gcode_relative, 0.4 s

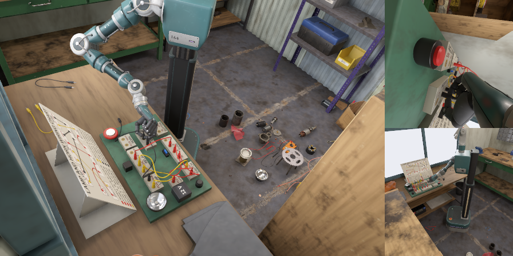R 471 -49 837, 86 -12 -50, 14 99 0, 0, tips 18 35 105, 19 55 107, 7 45 63, -10 43 56, -22 42 51. Base. Camera 1211 182 1791, -67 -3 -74, -19 97 14

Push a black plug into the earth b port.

G91 G1 X0.4 Y0.6 Z3.7 A0.0 B0.0 C0.0 S0.1
